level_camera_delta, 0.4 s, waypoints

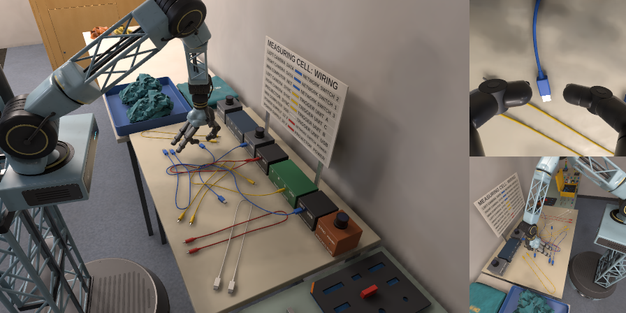R -136 860 1205, 0 100 -1, -88 0 -48, 32, tips 0 -28 157, 30 124 157, 0 26 160, -30 125 157. Base. Camera 909, 1 62 79, 100 -1 0

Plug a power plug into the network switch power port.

R514473492500526500501t500500500i500500500m500500500r500500500 B500500500
